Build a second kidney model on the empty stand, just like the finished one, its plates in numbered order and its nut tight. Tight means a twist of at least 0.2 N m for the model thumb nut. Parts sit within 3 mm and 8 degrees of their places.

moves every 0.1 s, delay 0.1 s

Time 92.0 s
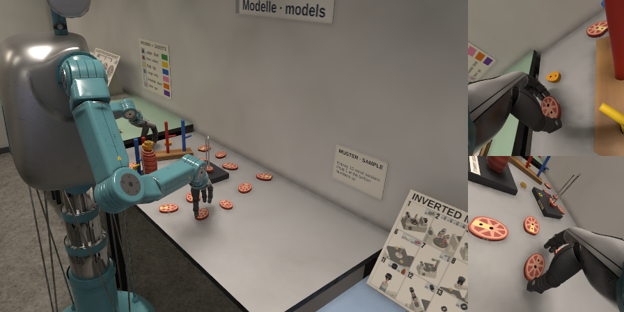C524 R471678545500600500529500596080t515499625i522594626m504594626e430617461 L399677691501600501452501412055t515490624i521421625m504420625e320624637

L499460501500514500500
L499455501500516500500
L499453501499516500500
L500454500499516500500
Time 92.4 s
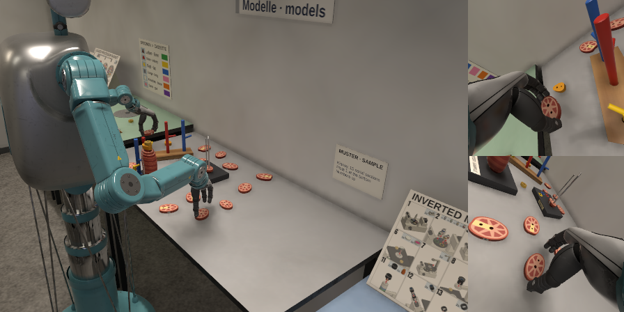C524 R471678545500600500529500596080t515499625i522594626m504594626e430617461 L399659692501600501435502424055t515490624i521421625m504420625e313615647

L500453499499517500500
L501453498500517500500
L504458495500517500500
L509465491499517500500
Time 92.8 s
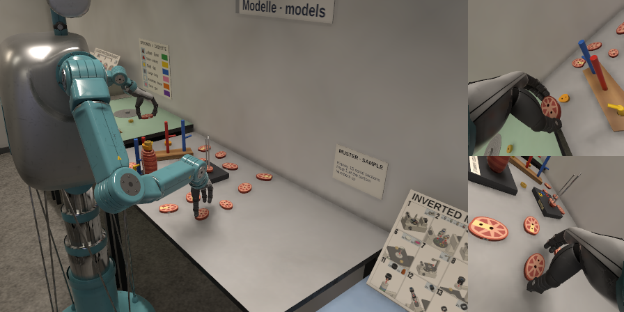C524 R471678545500600500529500596080t515499625i522594626m504594626e430617461 L399640691502600501418502443055t515490624i521421625m504420625e310604657

L516475485499517500500
L523485479500517500500
L527493474500518500500
L529497471500518500500
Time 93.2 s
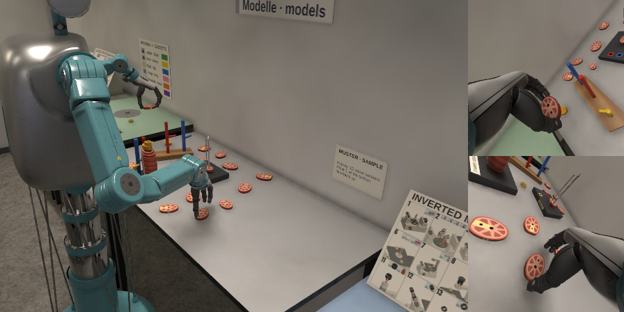C524 R471678545500600500529500596080t515499625i522594626m504594626e430617461 L407631683501600500406501465055t515490624i521421625m504420625e315600664

L530499469500517500500
L531500468499517500500
L531501467499518500500
L532501468500518499500
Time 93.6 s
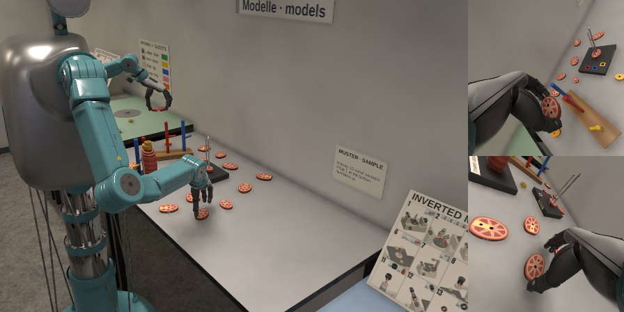C524 R471678545500600500529500596080t515499625i522594626m504594626e430617461 L419630670501600500400501490055t515490624i521421625m504420625e328603666

L532500469500517499500
L533499469500517500500
L532499469500518500500t501490500i499505500m501503500
L532499470499518500500
